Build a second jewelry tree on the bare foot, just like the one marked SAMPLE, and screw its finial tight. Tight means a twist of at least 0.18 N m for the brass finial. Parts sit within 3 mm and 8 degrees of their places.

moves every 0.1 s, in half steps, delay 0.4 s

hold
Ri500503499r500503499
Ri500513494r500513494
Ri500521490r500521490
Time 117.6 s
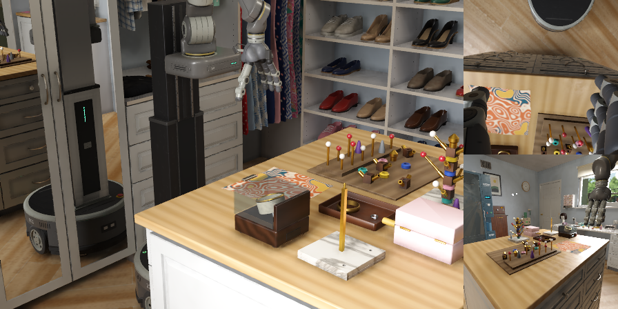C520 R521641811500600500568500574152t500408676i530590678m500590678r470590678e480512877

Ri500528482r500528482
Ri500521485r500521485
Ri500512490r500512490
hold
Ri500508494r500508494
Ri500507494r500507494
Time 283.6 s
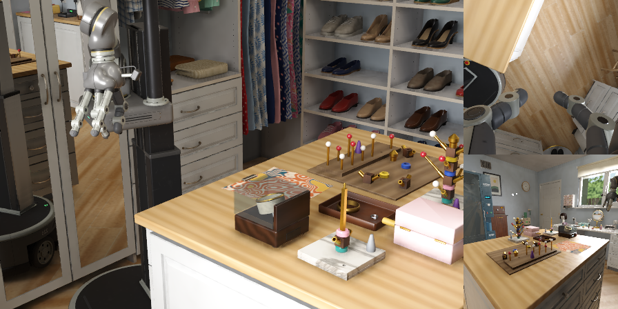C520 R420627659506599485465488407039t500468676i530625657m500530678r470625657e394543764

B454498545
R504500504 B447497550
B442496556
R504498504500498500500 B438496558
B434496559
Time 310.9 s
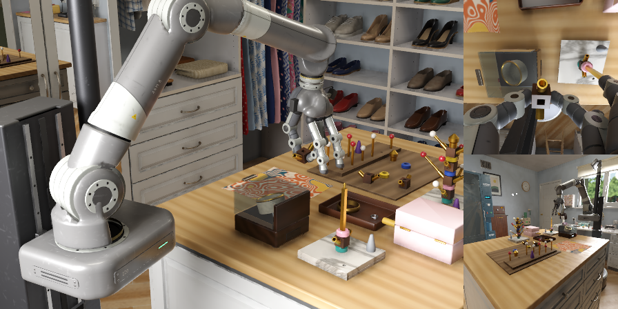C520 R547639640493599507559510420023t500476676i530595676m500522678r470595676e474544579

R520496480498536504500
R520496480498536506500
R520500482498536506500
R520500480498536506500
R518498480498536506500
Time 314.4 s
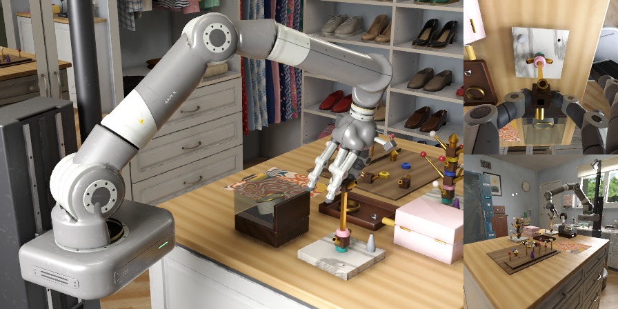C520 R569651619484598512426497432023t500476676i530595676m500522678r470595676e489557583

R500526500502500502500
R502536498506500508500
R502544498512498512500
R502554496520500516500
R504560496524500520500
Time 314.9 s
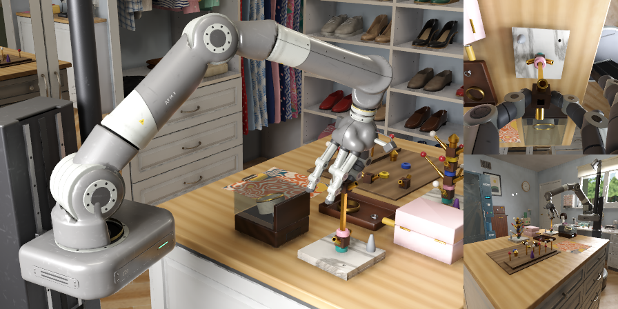C520 R569653619484598513426497432023t500476676i530595676m500522678r470595676e490558583

R504562496526500520500
R502560496524500520500
R502548496518500516500
R502536498512502510500
R500526498508502504500
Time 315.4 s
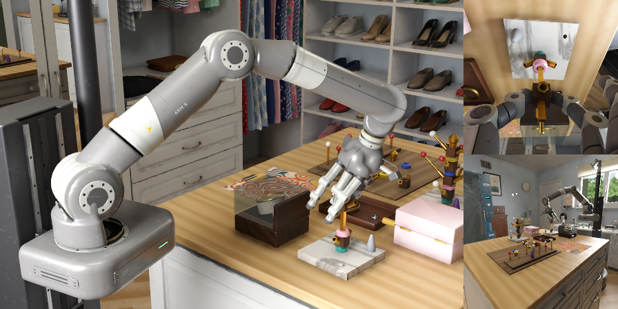C520 R570669618468590529427497431023t500476676i530594676m500522678r470595676e502569577

R500518498
R500510500
Rt500506498m500489496
Rt500502499m500496499
R500502500498500500500t500499500m500501500
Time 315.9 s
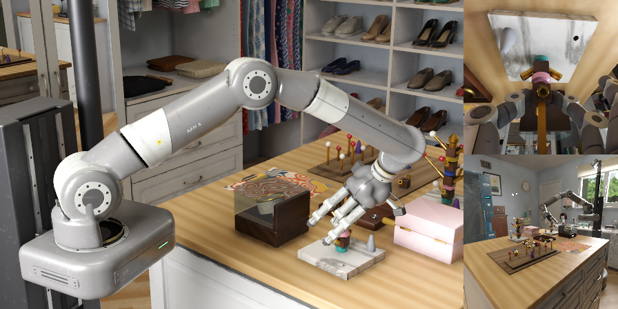C520 R570678618461584538427497431022t500476676i530594676m500522678r470595676e509578574

Rt500498500m500502500
Rt500497500m500503500
Rt500495500m500504500
Rt500492500i500514493m500506500r500514493
Rt500494500i500517491r500517491
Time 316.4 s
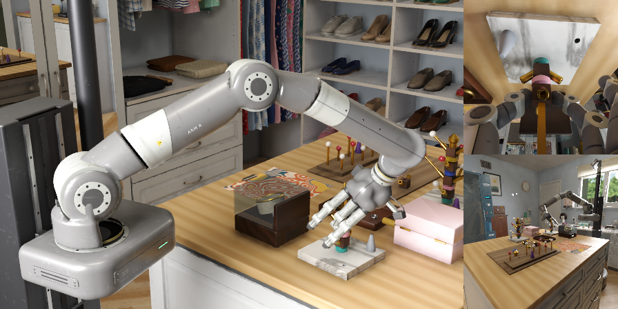C520 R570679618461584538427497431026t500475676i530594676m500524679r470595676e509578574

Ri500517490m500503500r500517490
Ri500516489r500516489
Ri500514490m500500499r500514490
Ri500511492r500511492
Ri500506495
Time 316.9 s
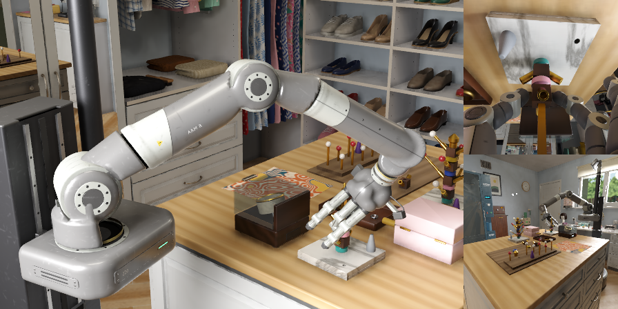C520 R570679618461584538427497431039t500468676i530609669m500530679r470610668e509578574

Rr500502498
hold
R500496500i500502498r500502498
R500486500r500504497
R500472498500498498500i500503497
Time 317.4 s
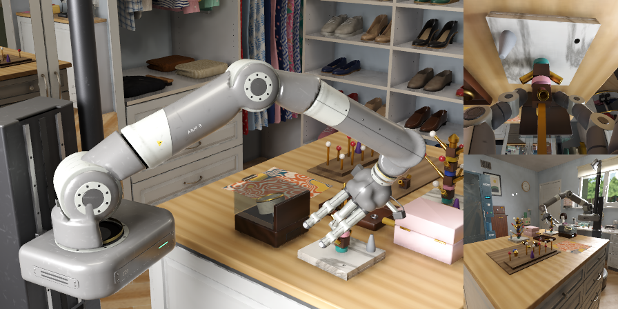C520 R570679618461584538427497431039t500467676i530624658m500530678r470623658e509578574

R510462494500488494500r500502498
R520458488502480488500
R530460480502476484500
R536460474500472482500i500504496
R538464472500470482500
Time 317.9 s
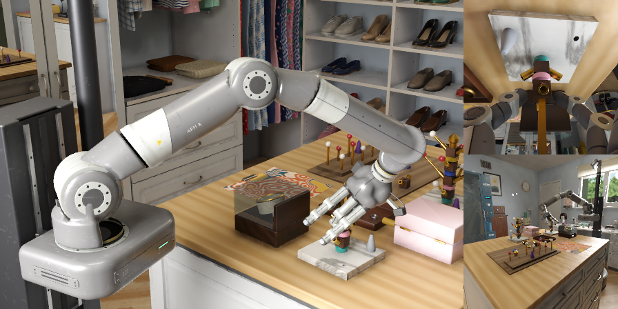C520 R571673618462585536430499429039t500467676i530622659m500530678r470625657e508576573

R536468470502470482500
R532472464502470482500
R522472460500470482500
R508474458500470482500
R492478456500472484500
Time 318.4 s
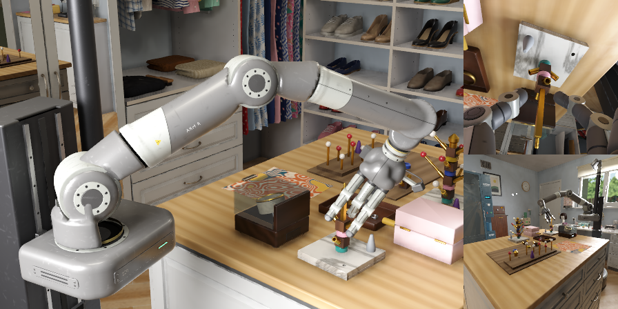C520 R580663611468590528452510413040t500467676i530622659m500530678r470625657e509576571

R472484458500472482500
R456490466500472482500
R446496474500472482500
R442500480500470482500t500498499m500502500
R444500484500474484500
